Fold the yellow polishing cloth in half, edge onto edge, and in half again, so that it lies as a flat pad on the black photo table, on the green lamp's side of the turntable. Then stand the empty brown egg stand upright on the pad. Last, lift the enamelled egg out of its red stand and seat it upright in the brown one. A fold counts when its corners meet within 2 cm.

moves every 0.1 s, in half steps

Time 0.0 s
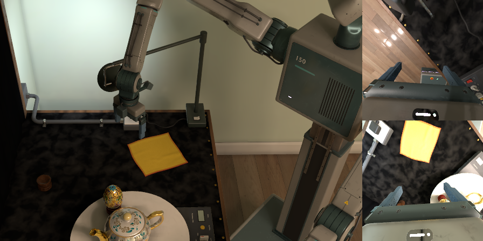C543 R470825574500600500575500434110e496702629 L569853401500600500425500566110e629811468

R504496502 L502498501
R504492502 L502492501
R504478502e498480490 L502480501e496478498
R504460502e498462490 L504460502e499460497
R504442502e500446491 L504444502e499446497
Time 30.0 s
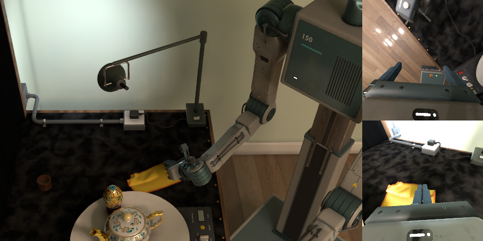C543 R505871575449552569580500560001e591822606 L569833401500600500425500566110e629791468

R520504481523522517500
R514508484516512512500
R509504491
hold
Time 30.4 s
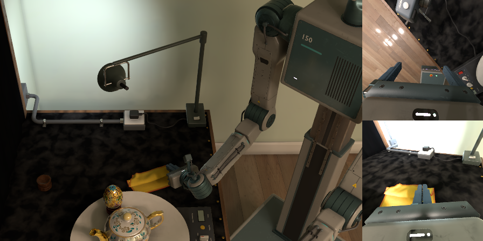C543 R507872573451542577584500554001e590822597 L569833400500600500425500566110e629791468

hold
hold
hold
R501500503487508494500
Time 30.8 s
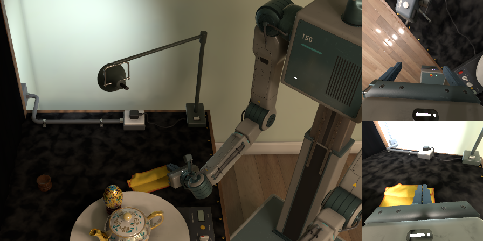C543 R507872573451542577584500554001e590822597 L569833401500600500425500566110e629791468

R503504503475514488500
R502506505465518486500
R504508506461520484500
R504508506461520484500
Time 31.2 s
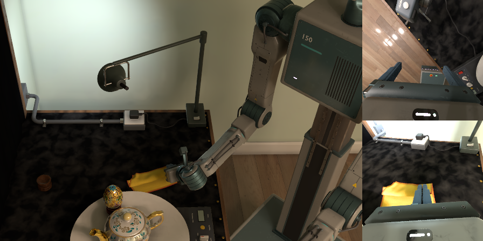C543 R507874573464561571590503544001e587822601 L569833401500600500425500566110e629791468

R503506503461522484500
R504506502463524485500
R504506500464526488500
R506506501467530489500
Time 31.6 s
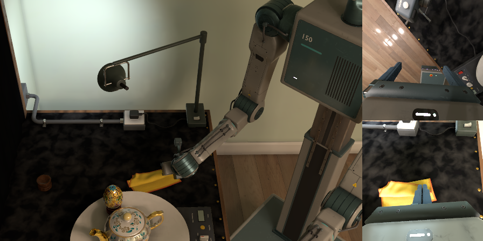C543 R508875574477576561595503532001e581822608 L569833401500600500425500566110e629791468

R506506501468532492500
R506506501472534494500
R506506501474536495500
R506508501477538498500
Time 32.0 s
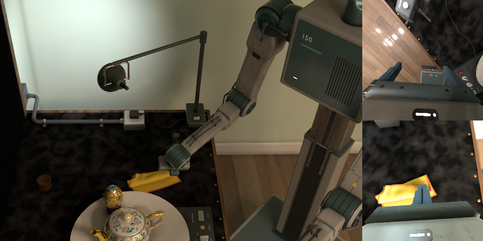C543 R509877574493588548600503509001e574821614 L569833401500600500425500566110e629791468

R507508499478542499500
R507508499482542501500
R507506499484544501500
R507508499486544502500
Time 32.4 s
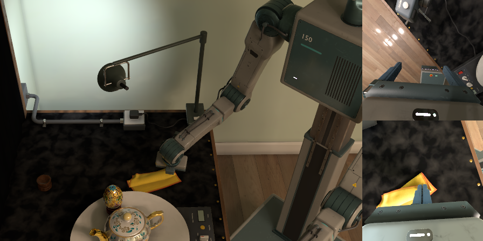C543 R510879573504592538598503483001e569820619 L569833401500600500425500566110e629791468

R507508499486544502500
R507508499486544502500
R507506499486544502500
R505506498486544502500
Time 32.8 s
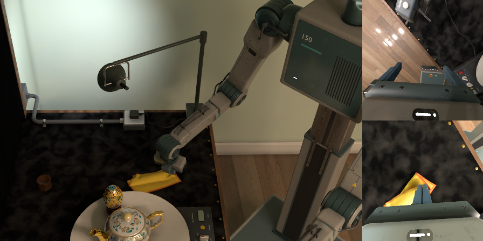C543 R511880573510595530592502460001e566818623 L569833401500600500425500566110e629791468

R505506498486540502500
R503504499490528502500
hold
hold
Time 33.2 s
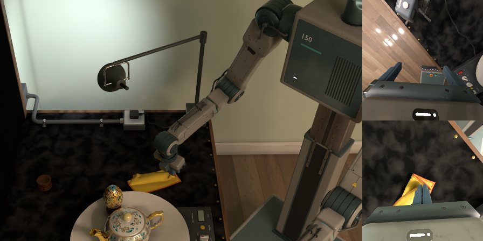C543 R511882573514597522582500443001e564817627 L569833401500600500425500566110e629791468

hold
R497490505501484498500
R492484512503470499500
R488478516504458500500
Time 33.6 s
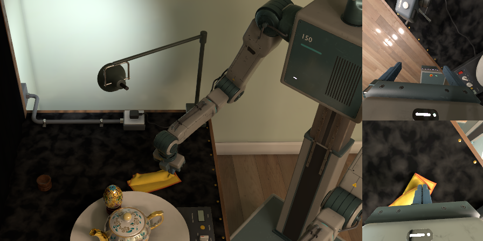C543 R510880574512596524588500452001e564817627 L569833401500600500425500566110e629791468

R487478518504456500500
R487478518505456498500
R486478516505456498500
R485480517505456498500
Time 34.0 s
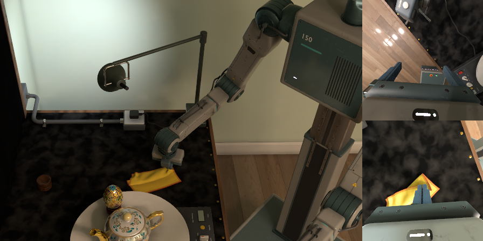C543 R507877576506595529597500478001e564816628 L569833401500600500425500566110e629791468

R485480517504456500500
R484482521506456501500
R483484523506456501500
R482488525508456502500
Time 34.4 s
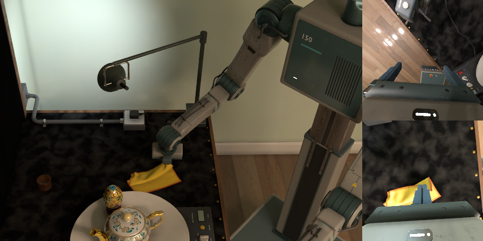C543 R505875580499595532600501501001e564816631 L569833401500600500425500566110e629791468

R481490527508456502500
R480492528510456502500
R480492528510456502500
R480492528510456502500
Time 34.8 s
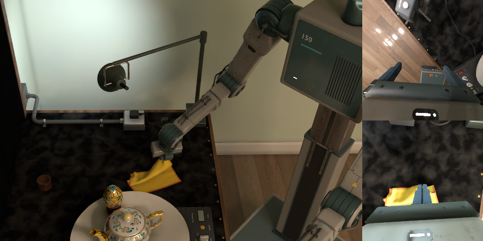C543 R501873584489593536596501528001e565815634 L569833401500600500425500566110e629791468

R483492523509458504500
R494496508518468508500
R507498490528480515500
R516498474536490519500
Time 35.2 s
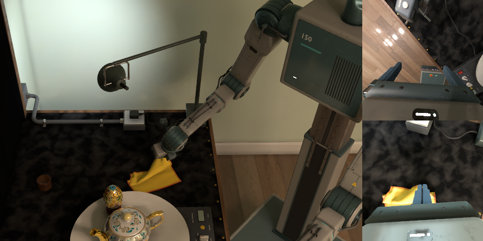C543 R499873587477588541588501547001e569816633 L569833401500600500425500566110e629791468

R519496469538494522500
R519496469538494522500
R517498473538494522500
R516502479538494522500
